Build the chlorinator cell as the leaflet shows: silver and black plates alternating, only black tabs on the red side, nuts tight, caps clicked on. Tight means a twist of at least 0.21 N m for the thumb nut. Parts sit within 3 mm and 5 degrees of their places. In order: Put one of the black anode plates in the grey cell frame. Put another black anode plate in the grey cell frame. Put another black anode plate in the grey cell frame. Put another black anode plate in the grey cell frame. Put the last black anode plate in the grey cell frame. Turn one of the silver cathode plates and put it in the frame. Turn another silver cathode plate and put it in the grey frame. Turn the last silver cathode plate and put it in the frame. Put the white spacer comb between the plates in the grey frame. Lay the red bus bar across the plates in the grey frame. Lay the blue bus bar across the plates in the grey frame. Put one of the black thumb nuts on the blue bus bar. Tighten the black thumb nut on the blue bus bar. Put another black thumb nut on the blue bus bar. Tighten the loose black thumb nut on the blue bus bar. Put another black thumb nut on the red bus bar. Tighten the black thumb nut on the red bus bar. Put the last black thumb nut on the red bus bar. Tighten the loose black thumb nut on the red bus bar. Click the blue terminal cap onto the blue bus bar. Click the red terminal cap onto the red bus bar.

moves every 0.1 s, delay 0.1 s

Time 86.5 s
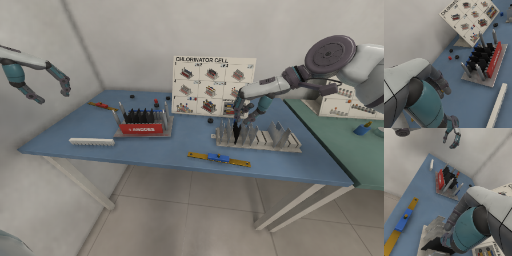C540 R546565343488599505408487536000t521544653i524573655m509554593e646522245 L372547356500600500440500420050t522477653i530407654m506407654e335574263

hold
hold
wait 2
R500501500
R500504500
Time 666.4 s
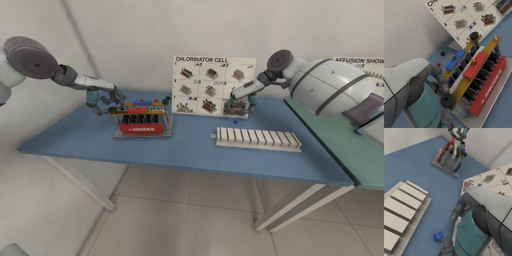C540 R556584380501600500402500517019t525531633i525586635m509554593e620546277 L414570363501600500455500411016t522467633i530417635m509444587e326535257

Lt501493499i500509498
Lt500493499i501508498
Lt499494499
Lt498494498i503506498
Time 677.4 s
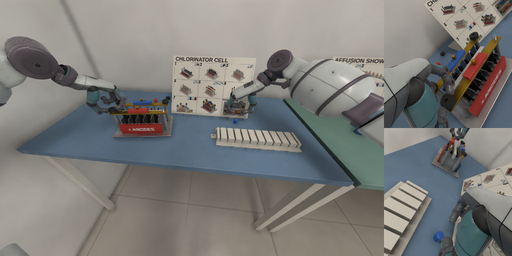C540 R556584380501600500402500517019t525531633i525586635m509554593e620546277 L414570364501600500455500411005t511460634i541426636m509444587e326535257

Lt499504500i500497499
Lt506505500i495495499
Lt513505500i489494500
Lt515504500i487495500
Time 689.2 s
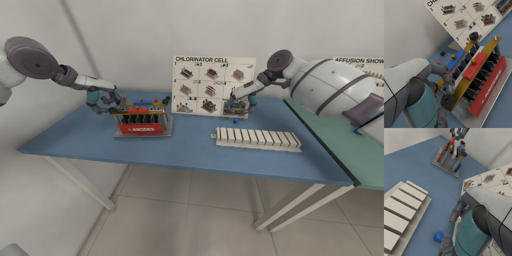C540 R556584380501600500402500517019t525531633i525586635m509554593e620546277 L414570364501600500455500411006t510461633i542425635m509444587e326535257

Lt511505500i491494500
Lt515504500i487494500
Lt513503500i488497500
Lt507499500i493502500
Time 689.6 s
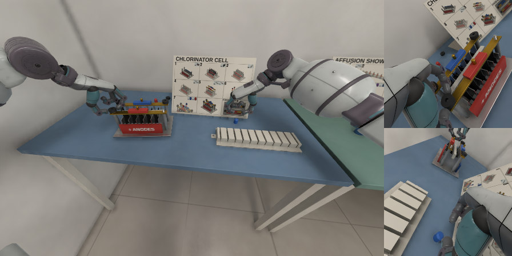C540 R556584380501600500402500517019t525531633i525586635m509554593e620546277 L414570364501600500455500411015t519466633i534418635m509444587e326535257

Lt503496499i498506499
Lt501493499i500509499
Lt500493498i501507498
Lt499494498
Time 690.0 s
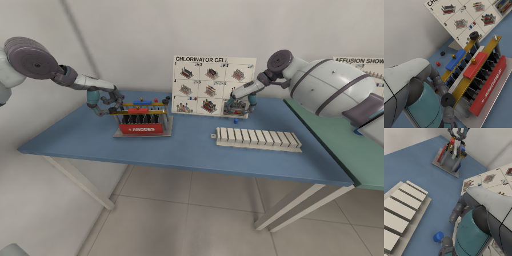C540 R556584380501600500402500517019t525531633i525586635m509554593e621546277 L414570364501600500455500411013t525466633i527422635m509444587e326535257

Li502505498
Lt498493498i502505498
Lt497493498i503506498
Li503506498
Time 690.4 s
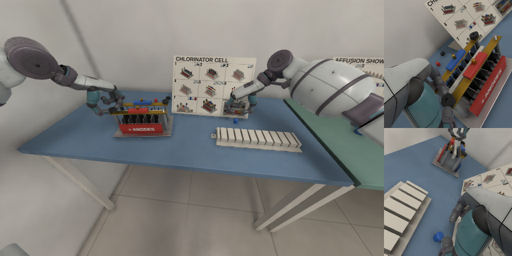C540 R556584380501600500402500517019t525531633i525586635m509554593e621546277 L414570364501600500455500411012t523465634i528422635m509444587e326535257

Lt497493498i503506498
Li502506498
Li502506498
Lt499500500i502500500
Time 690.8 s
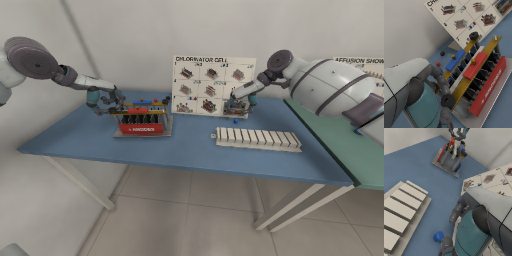C540 R556584380501600500402500517019t525531633i525586635m509554593e620546277 L414570364501600500455500411011t518464633i533422635m509444587e326535257

Lt498501500i502497500
Lt498502500i502496500
Lt501502500i500497500
Lt504502500i496497500
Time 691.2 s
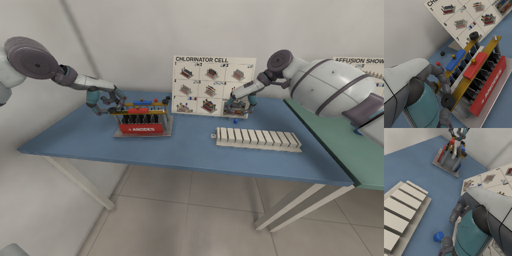C540 R556584380501600500402500517019t525531633i525586635m509554593e620546277 L414570364501600500455500411014t516466633i535419635m509444587e326535257

Lt508502500i493498500
Lt508501500i493499500
Lt505499499i495501499
Lt502496499i498505499
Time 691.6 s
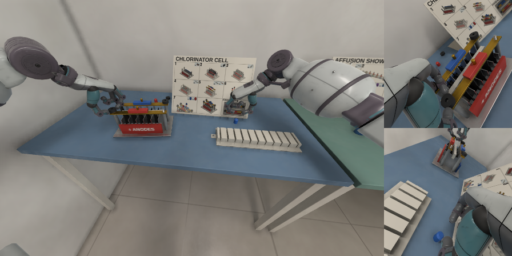C540 R556584380501600500402500517019t525531633i525586635m509554593e620546277 L414570364501600500455500411017t525468633i528417635m509444587e326535257

Lt501493499i500508498
Lt499493499i501508498
hold
hold
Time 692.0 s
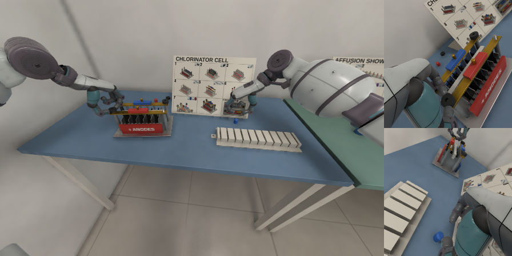C540 R556584380501600500402500517019t525531633i525586635m509554593e621546277 L414570364501600500455500411012t525465633i527421634m509444587e326535257

hold
hold
Lt499494498i502506498
hold
hold
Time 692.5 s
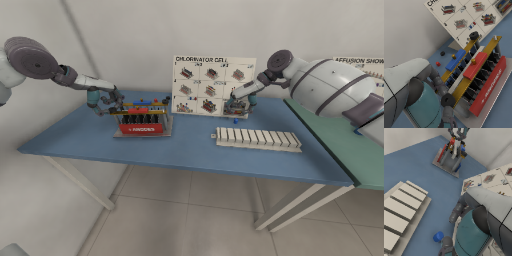C540 R556584380501600500402500517019t525531633i525586635m509554593e621546277 L414570364501600500455500411012t524465634i527422634m509444587e326535257

hold
Li501505498
Lt501497499i501502499
Lt500501500i501498500
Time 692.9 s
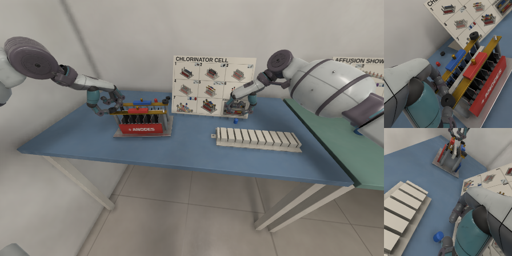C540 R556584380501600500402500517019t525531633i525586635m509554593e620546277 L414570364501600500455500411012t523465633i528422635m509444587e326535257

Lt500503500i501496500
Li500496500
Lt501502500i499498500
Lt502500500i498499500
